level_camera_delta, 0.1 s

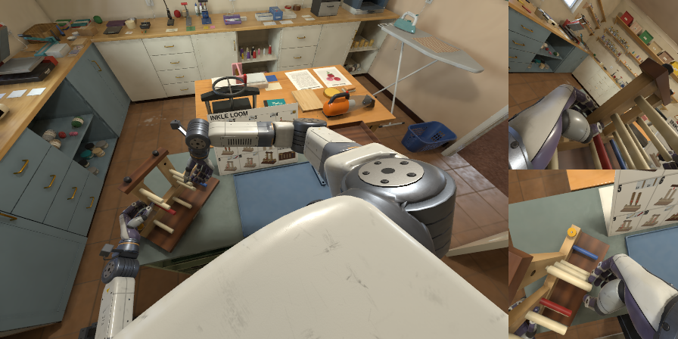R -243 559 343, -53 68 -50, 31 71 63, 25, tips 14 27 124, 21 67 125, 4 67 125, -13 67 122, -28 69 109. L -404 615 265, 48 11 87, 87 2 -49, 16, tips 19 -32 124, 22 -63 127, 4 -63 126, -13 -63 122, -27 -59 108. Base. Camera 1610, 0 82 57, 100 0 0

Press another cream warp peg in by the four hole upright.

R511495490500500500500t500500500i500500500m500501500r500499500l500500500 L502508500501500496485t500472488i498522492m501509496r500506498l500500500 B500500500
